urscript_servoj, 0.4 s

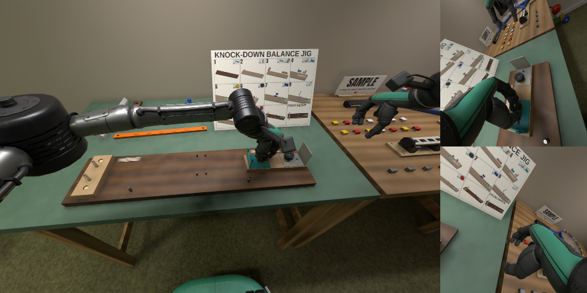R joints 90 97 -76 111 -105 63 -150, 474 -469 145, 0 0 -100, 98 -21 0, 46, tips 15 16 124, 24 78 126, 7 77 125, -10 40 66, -21 39 59. L joints 94 10 -92 94 68 -55 30, 449 -175 70, 1 0 -100, -51 86 0, 22, tips 15 -28 124, 23 -65 125, 6 -66 124, -10 -41 57, -22 -41 52. Torso joints 233. Base. Head -5 38. Camera 145 -8 435, 69 -7 -72, -9 -100 1
servoj([1.5676, 1.6879, -1.3253, 1.9372, -1.8278, 1.0911, -2.6201]) # right
rq_move(132) # right
set_thumb([0.015, 0.016, 0.124]) # right
set_index([0.024, 0.078, 0.126]) # right
set_middle([0.007, 0.077, 0.125]) # right
set_ring([-0.010, 0.040, 0.066]) # right
set_little([-0.021, 0.039, 0.059]) # right
servoj([1.6397, 0.1781, -1.6004, 1.6359, 1.1845, -0.9583, 0.5262]) # left
rq_move(197) # left
set_thumb([0.015, -0.028, 0.124]) # left
set_index([0.023, -0.065, 0.125]) # left
set_middle([0.006, -0.066, 0.124]) # left
set_ring([-0.010, -0.041, 0.057]) # left
set_little([-0.022, -0.041, 0.052]) # left
set_torso([0.233])
set_base([0.000, 0.000, 0.0000])
set_head([-0.0882, 0.6623])

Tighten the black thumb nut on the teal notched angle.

servoj([1.5675, 1.6887, -1.3256, 1.9370, -1.8273, 1.0904, -2.6207]) # right
rq_move(131) # right
set_thumb([0.015, 0.017, 0.124]) # right
set_index([0.024, 0.077, 0.126]) # right
servoj([1.5531, 0.1412, -1.4850, 1.4195, 1.6374, -1.0016, -0.3898]) # left
rq_move(237) # left
set_thumb([0.015, -0.044, 0.120]) # left
set_index([0.023, -0.058, 0.123]) # left
set_middle([0.005, -0.059, 0.121]) # left
set_ring([-0.011, -0.044, 0.055]) # left
set_little([-0.021, -0.041, 0.052]) # left
set_base([0.000, 0.000, -0.0002])
